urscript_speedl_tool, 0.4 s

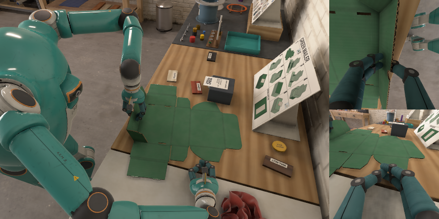R 144 717 453, 8 34 94, 99 -13 -4, 0, tips 0 -2 142, 12 0 145, -12 0 145. L -114 694 678, 0 100 0, -99 0 12, 2, tips 0 9 147, 12 -10 147, -12 -9 147. Base. Camera 742, 1 70 72, 100 -1 0

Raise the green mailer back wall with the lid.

speedl(in_tool([0.000, 0.000, 0.000, 0.00, 0.00, 0.00]), a=5) # right
rq_move(254) # right
set_thumb([0.000, 0.000, 0.000]) # right
set_index([0.000, 0.000, 0.000]) # right
set_middle([0.000, 0.000, 0.000]) # right
speedl(in_tool([0.007, -0.002, -0.034, 0.00, 0.00, 0.00]), a=5) # left
rq_move(255) # left
set_thumb([0.000, -0.027, -0.015]) # left
set_index([0.000, 0.021, -0.010]) # left
set_middle([0.000, 0.020, -0.009]) # left
set_base([0.000, 0.000, 0.000])
